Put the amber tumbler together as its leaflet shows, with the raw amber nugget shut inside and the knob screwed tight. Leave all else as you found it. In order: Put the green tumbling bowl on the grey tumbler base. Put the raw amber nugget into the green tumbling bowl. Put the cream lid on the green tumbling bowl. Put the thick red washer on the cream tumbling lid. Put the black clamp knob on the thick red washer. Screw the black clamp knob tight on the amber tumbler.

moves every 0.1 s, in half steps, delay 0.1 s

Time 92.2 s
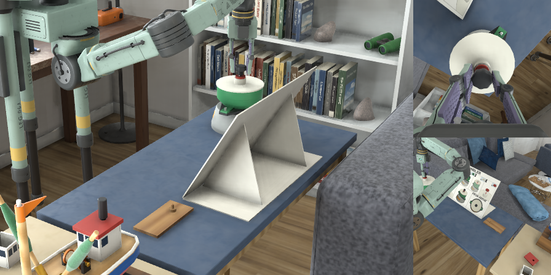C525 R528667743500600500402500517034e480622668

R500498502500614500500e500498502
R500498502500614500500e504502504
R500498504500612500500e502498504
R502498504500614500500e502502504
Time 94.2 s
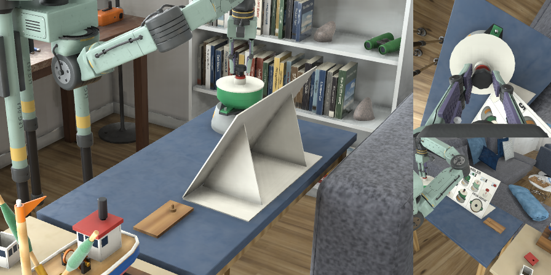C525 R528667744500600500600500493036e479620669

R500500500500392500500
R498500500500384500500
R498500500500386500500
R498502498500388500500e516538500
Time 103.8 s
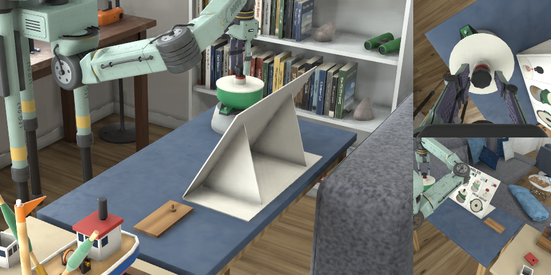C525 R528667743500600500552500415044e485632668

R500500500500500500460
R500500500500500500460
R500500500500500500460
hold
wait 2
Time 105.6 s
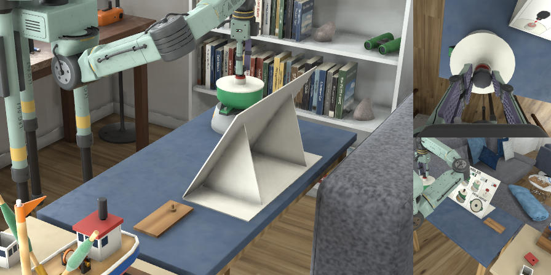C525 R528667743500600501452500412034e480621668

R500500498498616500500e500500500
R500500498500614500500e502504500
R500500500500614500500e500498502
R500500500500614500500e502502502
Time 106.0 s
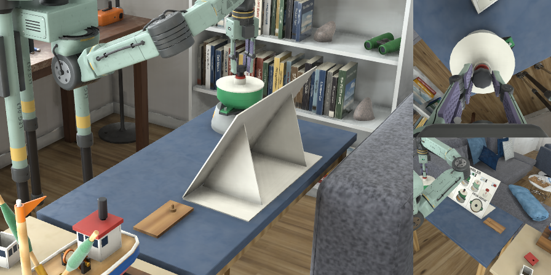C525 R528667743500600500403500476034e480622668

R500500500500612500500e500498502
R500500500500612500500e502502502
R500500502500612500500
R500500502500614500500e500498502
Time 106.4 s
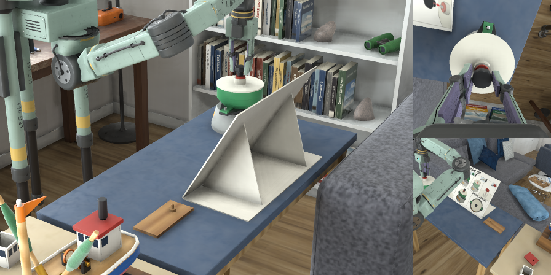C525 R528667743500600500416500555034e479621668

R500500502500616500500e500498502
R502500502500614500500e504506502
R502500502500612500500e500496502
R502500502500612500500e502504500
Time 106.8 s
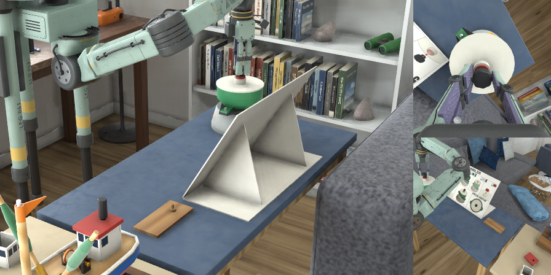C525 R527667743500600500484500599034e480621668

R502500502500614500500e500498502
R502500502500616500500e502504502
R502500502500612500500e498496500
R504500500500614500500e502504500
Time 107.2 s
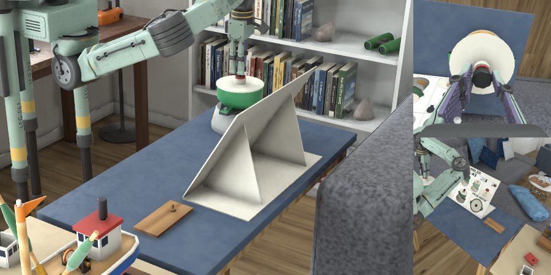C525 R527667743500600500562500579034e480622668

R504500500500614500500e498496500
R504500500500616500500
R504498500500608498500e490478503
R504498500500568498500
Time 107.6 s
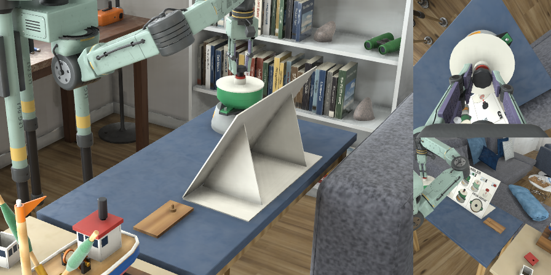C525 R528667744500600500600500507034e479619669

hold
R502498500
R502498500500500500500
hold
hold
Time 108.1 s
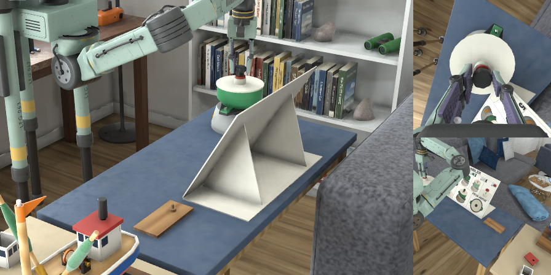C525 R528667744499600500599501487034e479619669

R502498500500454498514
R500498500500408498510e516534496
R500498500500388500500
R498500500500382500500
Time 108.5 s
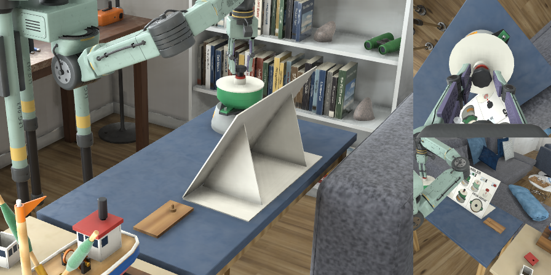C525 R528667743500600500592500539044e481624668

R500500500500386500500
R498500498498388500500
R500500498500388500500e508516501
R500500500500386500500e502506498
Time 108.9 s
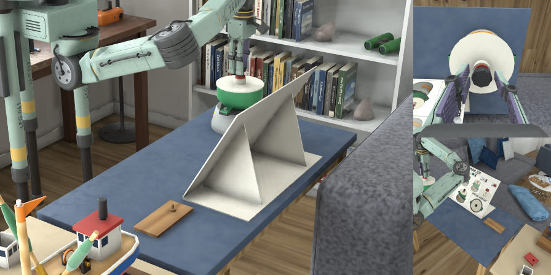C525 R528667743500600500534500594044e484630668

R500500498500384500500
R498500500500386500500e500500500
R498502500500386500500
R500500498500386500500e496496496
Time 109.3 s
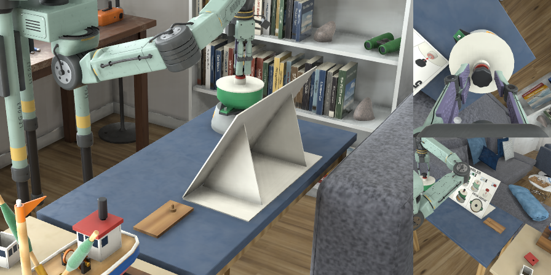C525 R528667743500600500453500588044e484631668

R500500498500388500500e496496496
R502500498500388500500e500500500
R502500500500388500500e498496500
R502500500500388500500
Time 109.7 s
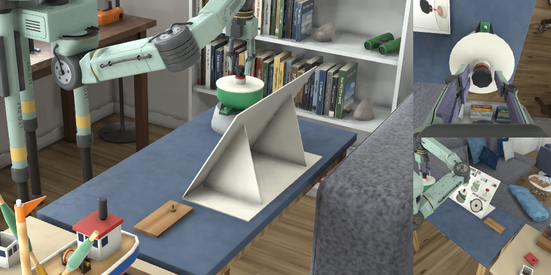C525 R528667743500600500403500525044e484630668

R500500500500386500500e500500500
R502500500500386500500e500498500
R502500500500388500500e500500500
R500500500500388500500e498496500
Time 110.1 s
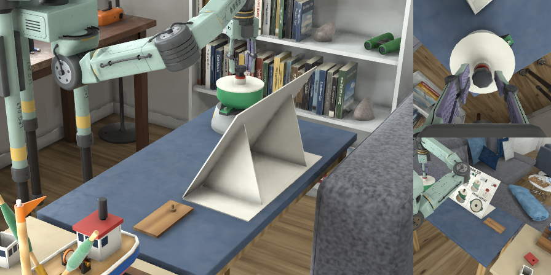C525 R528667743500600500416500446044e484631668

R502500500500388500500
R502498500500388500500e498494500
R500500502500386500500
R500500502500388500500e502504502
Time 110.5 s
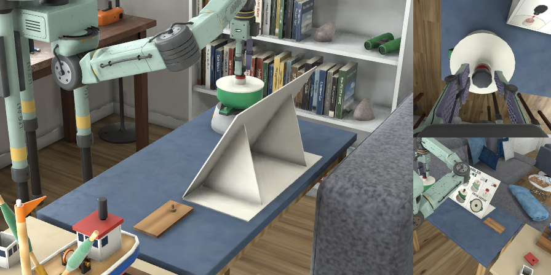C525 R528667743500600500483500401044e484630668

R500500502500388500500e500496502
R500500500500396500500
R500498500500432500500
hold
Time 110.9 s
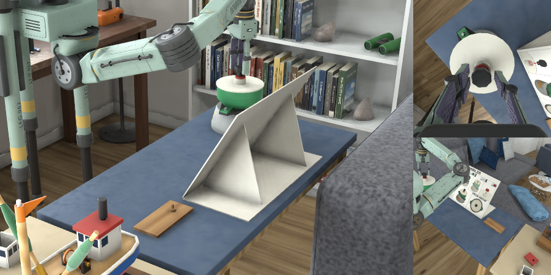C525 R528667743499600500550501414044e485632668

R502500500500496498500
R500500500
hold
R500500500500500500460
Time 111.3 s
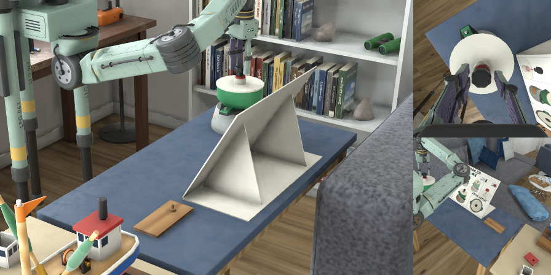C525 R528667743500600500552500415044e485632668

R500500500500500500460
R500500500500500500460
R500500500500502500463
hold
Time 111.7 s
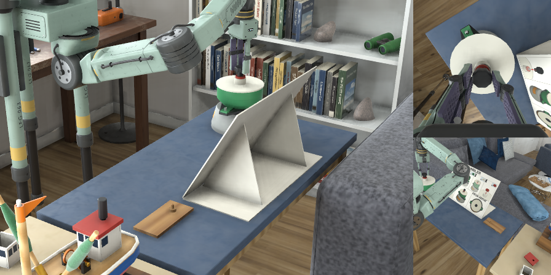C525 R528667743500600500552500414034e485632668

hold
R500500498500506500500
R500500498500544500500
R502500498500588500500
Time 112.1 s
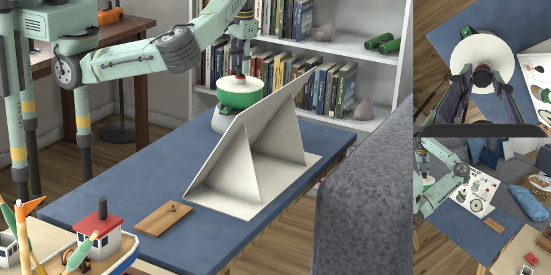C525 R528667743500600500541500409034e484631668

R500502498500612500500e482462498
R500502498500614500500
R500502498500614500500
R500502498500614500500
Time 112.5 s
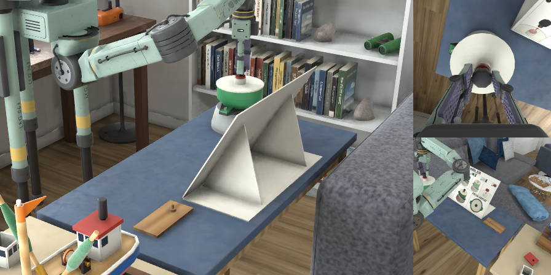C525 R528667743500600500462500408034e481623668

R500500498500614500500e494490501
R500500500500612500500e500500500
R500500500500616500500e502506498
R498500502500616500500e500498500
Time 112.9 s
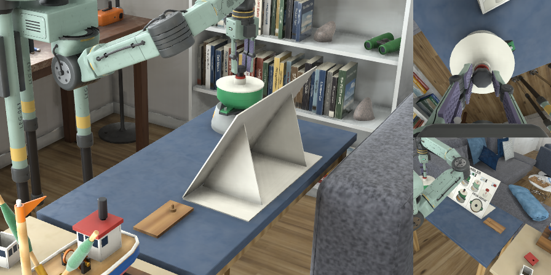C525 R528667743500600500406500466034e480622668

R500500502500614500500e502504500
R500500502500614500500
R500500502500612500500e500500500
R500500502500612500500e500500500
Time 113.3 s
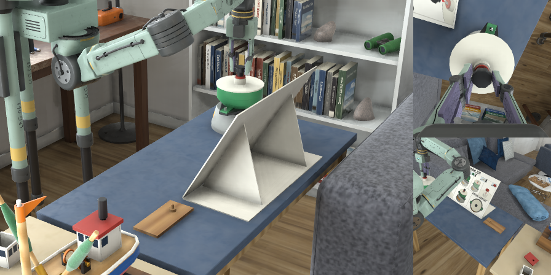C525 R528667743500600500411500546034e479621668

R502500502500612500500e504506500
R502500502500614500500e500498502
R502500502500614498500e502504502
R504502502500612498500e500498502
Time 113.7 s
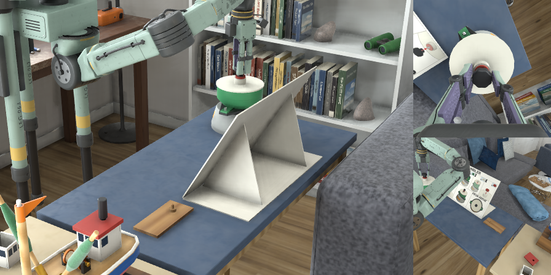C525 R527667743500600500473500596034e480622668

R504502502500614498500e504504502
R504502502500614498500e500498502
R504502500500612500500e502504502
R504502500500614500500e498496502
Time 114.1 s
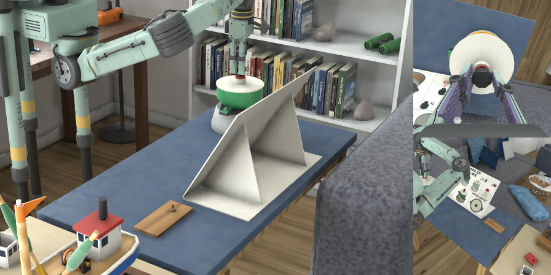C525 R527667743500600500553500585034e480622668

R504500500500616500500e500498502
R504500500498616500500e500496502
R504500498498616500500
R500500500500612498500
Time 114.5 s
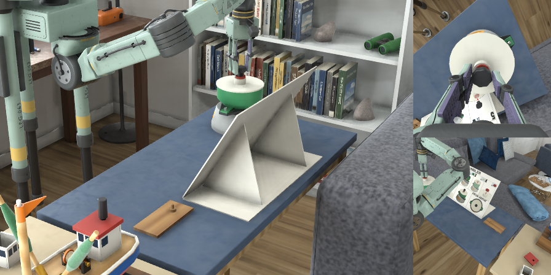C525 R528667743499600500598501520035e479620669

R500500502500574498500
hold
hold
hold
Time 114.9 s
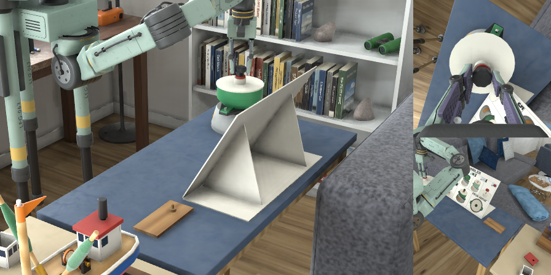C525 R528667743500600499599500490034e478617669

R500500500502504500522
hold
R500500500500504500500
hold
hold
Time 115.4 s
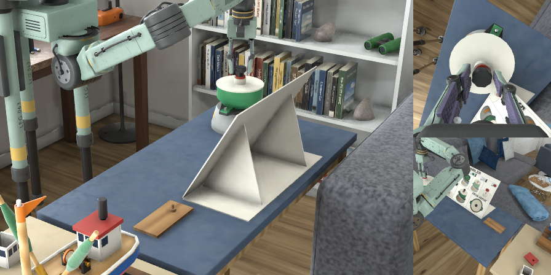C525 R528667743500600500599500488048e477617669

hold
R500490500
R502470500
R502448500e497488510
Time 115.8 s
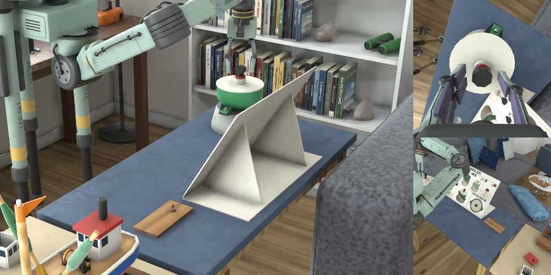C525 R528666743500600500599500488056e477615670

R500432500
R500434500
R500446502
R500468500
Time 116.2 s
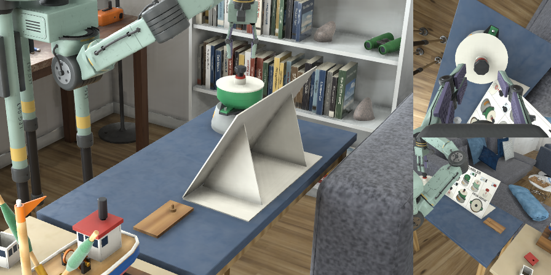C525 R528652743500600500599500488056e476611673

R502488500
R500496500
R500500500
hold
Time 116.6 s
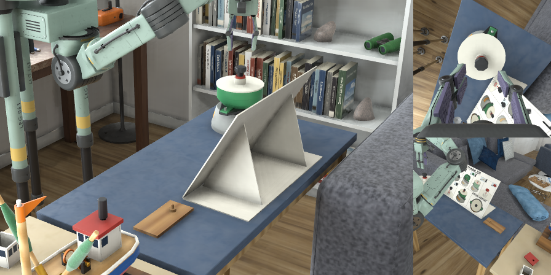C525 R528649743500600500599500488056e476610673

hold
hold
hold
hold
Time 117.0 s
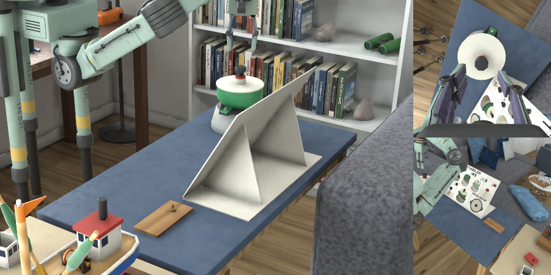C525 R528649743500600500599500488056e476611673

hold
hold
hold
hold
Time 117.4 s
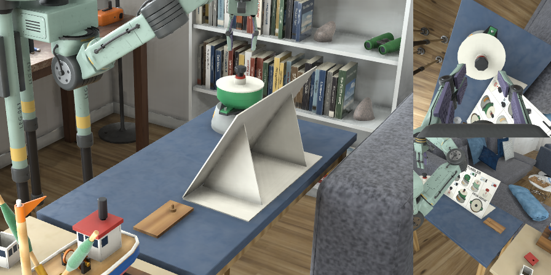C525 R528649743500600500599500488056e476611673

done
